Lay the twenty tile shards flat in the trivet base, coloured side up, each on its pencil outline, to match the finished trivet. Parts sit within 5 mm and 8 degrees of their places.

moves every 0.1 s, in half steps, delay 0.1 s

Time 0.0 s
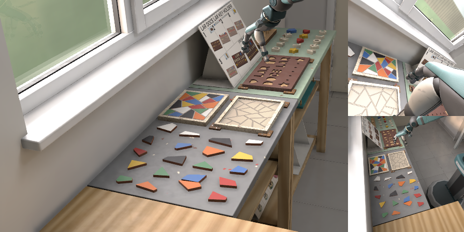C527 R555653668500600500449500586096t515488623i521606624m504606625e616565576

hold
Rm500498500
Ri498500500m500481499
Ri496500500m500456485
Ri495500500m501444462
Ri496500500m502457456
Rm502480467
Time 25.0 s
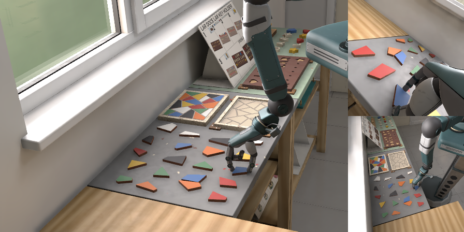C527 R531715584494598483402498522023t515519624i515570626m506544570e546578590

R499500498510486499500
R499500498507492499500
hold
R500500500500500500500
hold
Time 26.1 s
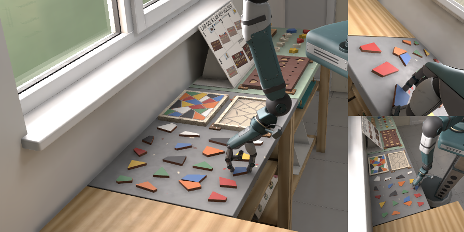C527 R531715583497599490401498512023t514519624i516570626m506544569e546577589

R500488500
R501478502
R501468504
R501466513500504500500
R501466523500506500500
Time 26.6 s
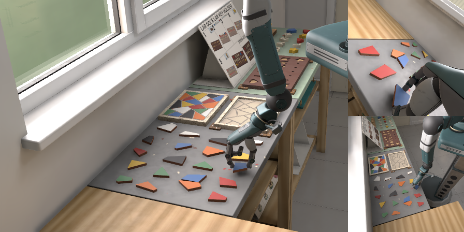C527 R531711584497599491401498512023t514519624i516570626m506544569e547572589

R502472538500510500500
R501478552500516500500
R503486564500518500500
R502490572500520500500
R502492578500522500500
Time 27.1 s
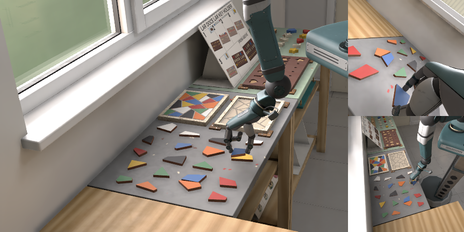C527 R531704595496599491403498524023t515519624i516570626m506544569e549565598

R503492580500522500500
R504494581500522500500
R504498584502522499500
R504500584502520499500
R504500584500520500500
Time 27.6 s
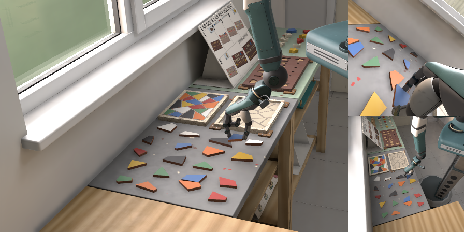C527 R531702616494599491410498543023t515519624i516570626m506544569e553563615

R505500583500520500500
R505500583501520502500t502505499i500495499m500500499
R507500581501518502500
R506500580500518500500
R505502575500516500500
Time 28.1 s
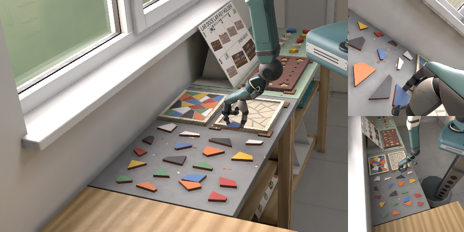C527 R532702638492599493419498559022t516519624i515570626m506544568e559563629

R505504570500514500500
R506508561500512500500t500505500
R505510554500510500500
R502514546500508500500
R502520533500506500500t499505499
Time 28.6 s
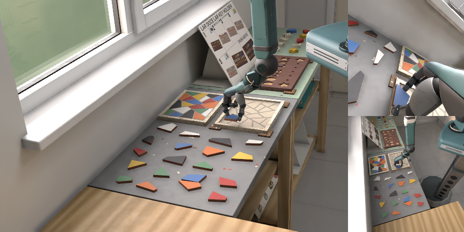C527 R533704655492599494428498569022t516519625i515570626m506544568e564565639

R503522521
R501520510
R503514503
hold
hold
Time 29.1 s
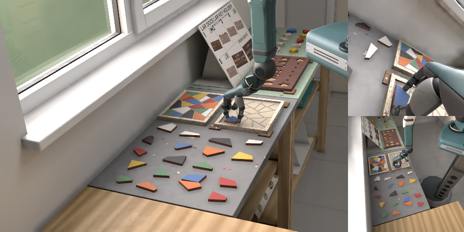C527 R533709660492599494430498571022t515519624i515570626m506544568e565570641

R500500500500500500500
hold
R501502502
R503504503
R503506503
R501506502
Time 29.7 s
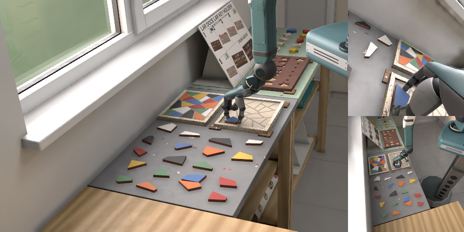C527 R533710660492600494430498571022t515519624i515570626m506544568e565571642

R501504502
R501502502
R500504500
R500504500
R500502500
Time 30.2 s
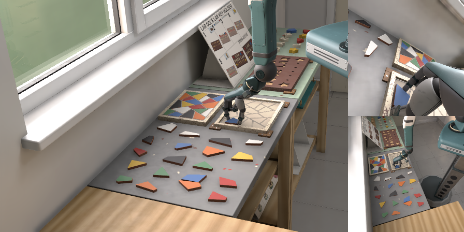C527 R534712660492600494430498572022t515519624i515570626m506544568e565572642

R500502500
R501504502
R501504502
R500504500
hold
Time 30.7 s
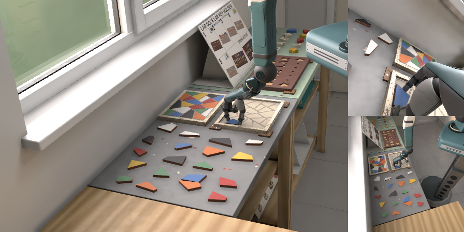C527 R534712661492600494430498572022t515519624i515570626m506544568e565573642

R500502500
R500500500
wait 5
Rt500503500i500497500
Rt500501500i500499500
Rt500498500i500502500
Rt500497500i500503500
hold
Rt500499500
Ri500503500m500500501
hold
R501498502
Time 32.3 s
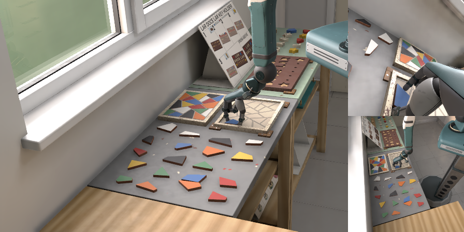C527 R533713661492600494430498572027t514517624i515573626m506543568e565573642

R501494502
R500488500t500502500m500500502
R500482500i500499500m500500504
R500478500m500500504
R502472499m500500503
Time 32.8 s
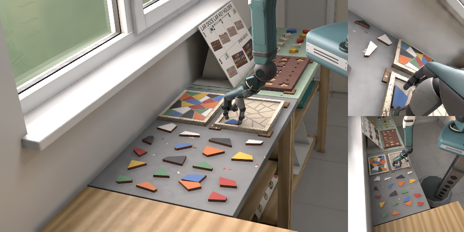C527 R533710661492600495430498572027t514518624i515575626m506543570e565571642

R502472499t500501500m500500502
R500478500
R500486500
R500494500
hold
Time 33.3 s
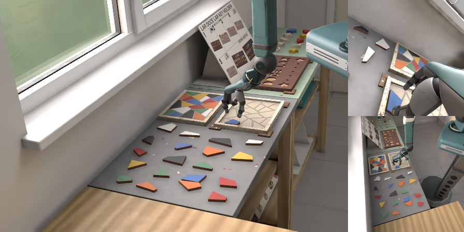C527 R534704660492600495430498572025t515519624i515575626m506543574e566565641

hold
R498496489501498502500
R495494476501494502500i500498500
R491496463504486499500t501504500i501494499
R491498453507480496500t500503500i500497500
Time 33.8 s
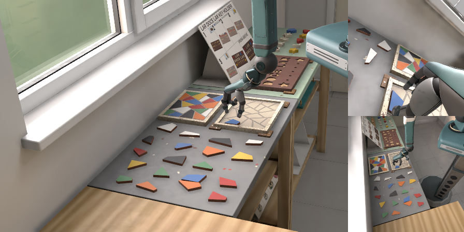C527 R533703658491600495429498570025t515519624i515575626m506543574e565564640

R487500445510476496500t500504499i500495499
R486500438511472498500t500501500i500501500
R486500435513470499500i500501500
R486500435513468499500
R485500434514468498500t500499500
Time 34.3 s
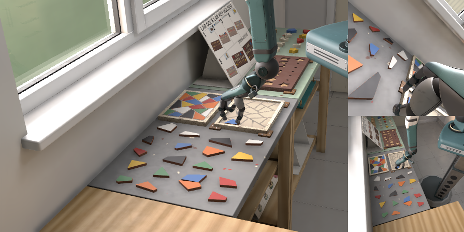C527 R530703644494600503414493551020t515522624i515571625m506543574e560564631

R485500434513468499500
R488500434513470499500
R488500434513470499500
R485500434513468499500
R486500435513468499500
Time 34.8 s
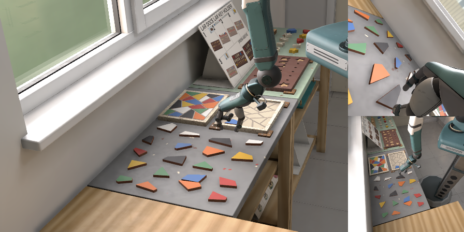C527 R526703627493599514403489522021t515521624i515572625m506543574e553566619

R488502434513470499500
R488502434513470502500
R489500435514470504500
R489500435513470502500
R488500434513468502500
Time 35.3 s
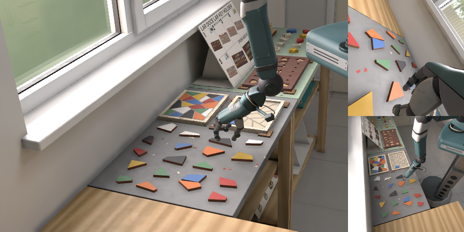C527 R523703610486596524401488491021t515521624i515572625m506543574e549567606

R488500434514468504500
R489502435514470504500
R489502435514470504500
R489502433514470504500
R489502433515470505500
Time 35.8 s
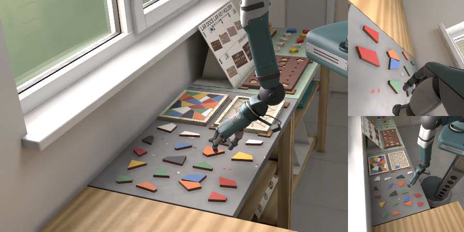C527 R519703593475591532408489462021t515521624i515572625m506543574e547569592

R489502433514470507500
R489502433514470507500
R489502433514470507500
R489504433515470508500
R491504431515470508500
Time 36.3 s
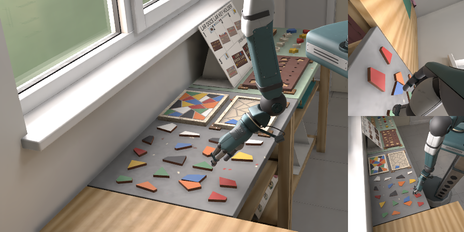C527 R515704576461585535424491436021t515521624i515572625m506543574e548571578

R491504431515470508500
R489506430514472509500
R491512431514474509500
R490518437509476508500
R491522444507482505500
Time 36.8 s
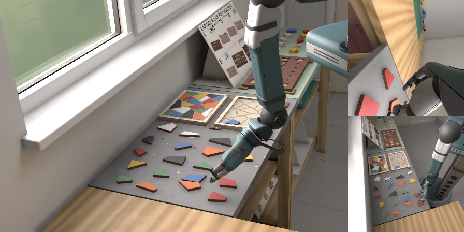C527 R512705558444576534445497417021t515521624i515572625m506543574e550576565

R495528464503490503500
R498530483501496502500
R502520493
hold
hold
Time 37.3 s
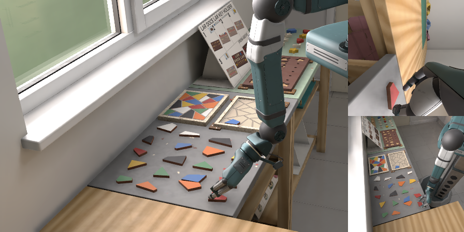C527 R510712550439573531453498412021t515521624i515572625m506543574e551583560

hold
R503500497499500498500
R505502496
R506502498499500498500
R506504498
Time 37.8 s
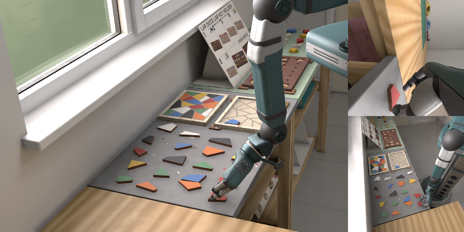C527 R511712549440574531452498412021t515521624i515572625m506543574e551583560

R503508497
R502512499
R500510500
R500508500
hold
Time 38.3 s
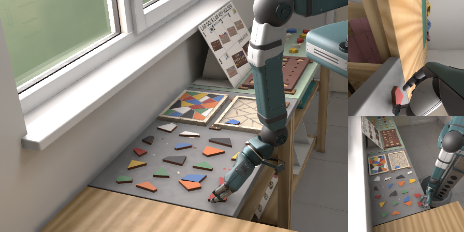C527 R511714549440574530453498412021t515521624i515572625m506543574e552585559

R501502502
Rt501505500i500495500
R500500500
Rt500504500i500495500
Rt500504500i500495500
